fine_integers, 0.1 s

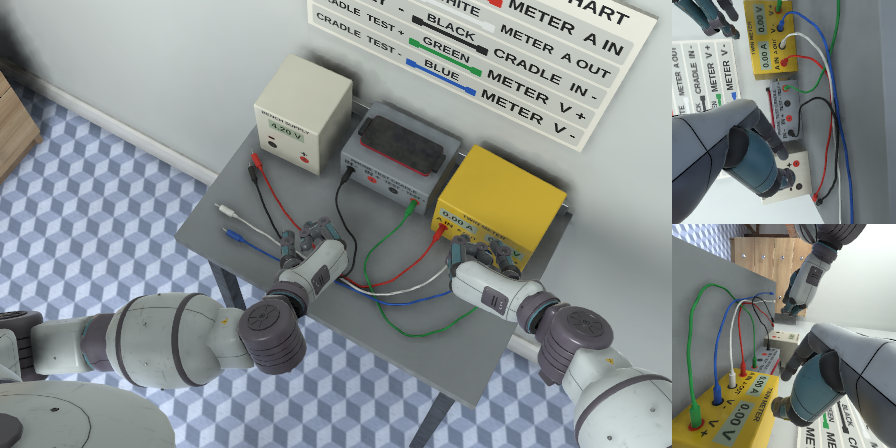R 690 -191 154, 81 31 -50, -33 94 5, 16, tips 21 33 153, 23 83 155, 8 55 93. L 591 85 94, 52 69 -50, -82 57 -6, 6, tips 21 -39 153, 24 -77 155, 9 -54 93. Base. Camera 156 -221 1290, 36 20 -91, 49 -87 0
68999,-19105,15374,-3216,20810,2601,1585,2131,3262,15297,2301,8298,15502,844,5476,9326,59115,8529,9365,-10232,18808,5149,580,2126,-3929,15328,2352,-7667,15478,890,-5429,9259,0,0,0

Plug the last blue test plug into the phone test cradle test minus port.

69002,-19104,15393,-3215,20809,2599,1621,2153,3290,15298,2209,8343,15499,863,5424,9258,58317,10379,8873,-11458,18234,5926,639,2137,-3908,15332,2314,-7657,15469,889,-5435,9224,7,2,0
